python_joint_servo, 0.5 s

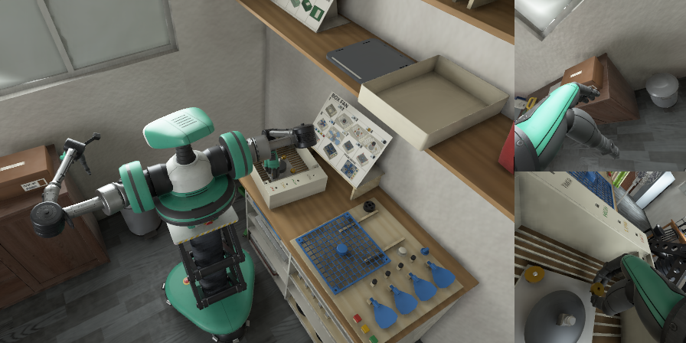R joints 72 100 -103 111 98 -88 -156, 171 -463 826, 0 0 -100, -96 29 0, 19, tips 14 28 124, 23 62 125, 7 62 125, -10 43 56, -22 42 51. L joints 65 113 -49 136 77 -69 58, 365 405 1096, 0 0 -100, -91 -42 0, 96, tips 15 12 123, 21 -106 124, 4 -106 125, -13 -107 122, -28 -104 102. Torso joints 289. Base. Camera -955 154 2271, 61 -28 -74, -42 -91 -1
right.servo_j([1.249, 1.750, -1.801, 1.938, 1.705, -1.540, -2.716])
right.gripper.move(0.019)
right.move_thumb(0.014, 0.028, 0.124)
right.move_index(0.023, 0.062, 0.125)
right.move_middle(0.007, 0.062, 0.125)
right.move_ring(-0.010, 0.043, 0.056)
right.move_little(-0.022, 0.042, 0.051)
left.servo_j([1.135, 1.980, -0.847, 2.376, 1.347, -1.212, 1.004])
left.gripper.move(0.096)
left.move_thumb(0.015, 0.012, 0.123)
left.move_index(0.021, -0.106, 0.124)
left.move_middle(0.004, -0.106, 0.125)
left.move_ring(-0.013, -0.107, 0.122)
left.move_little(-0.028, -0.104, 0.102)
torso.move(0.289)
base.move(0.000, 0.000, 0.000)

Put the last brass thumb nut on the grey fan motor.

right.servo_j([1.242, 1.740, -1.809, 1.931, 1.703, -1.523, -2.716])
right.gripper.move(0.004)
right.move_thumb(0.016, 0.040, 0.121)
right.move_index(0.022, 0.056, 0.123)
right.move_middle(0.006, 0.058, 0.123)
right.move_ring(-0.010, 0.042, 0.056)
